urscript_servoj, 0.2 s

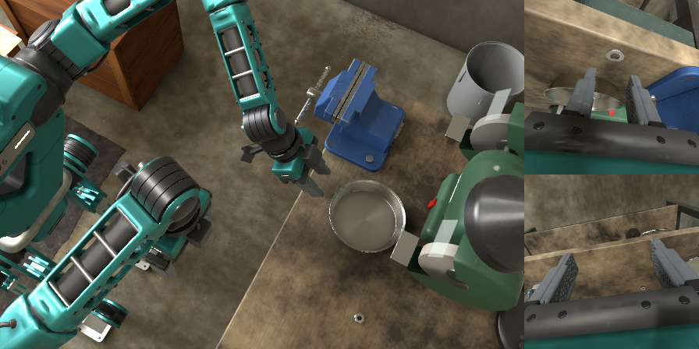R joints 112 4 -75 69 -74 112 -108, 434 25 243, 0 0 -100, 0 100 0, 94. L joints -48 136 32 106 -106 43 -104, 555 296 45, 56 10 -82, -18 98 0, 40. Torso joints 129. Camera 621 -129 1025, -16 36 -92, 88 47 3
servoj([1.9565, 0.0634, -1.3141, 1.2084, -1.2880, 1.9538, -1.8889]) # right
rq_move(0) # right
servoj([-0.8330, 2.3772, 0.5526, 1.8540, -1.8449, 0.7517, -1.8074]) # left
rq_move(146) # left
set_torso([0.129])

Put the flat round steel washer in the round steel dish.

servoj([1.9562, 0.0629, -1.3143, 1.2074, -1.2882, 1.9538, -1.8896]) # right
servoj([-0.8529, 2.3839, 0.5516, 1.8477, -1.8640, 0.7413, -1.7888]) # left
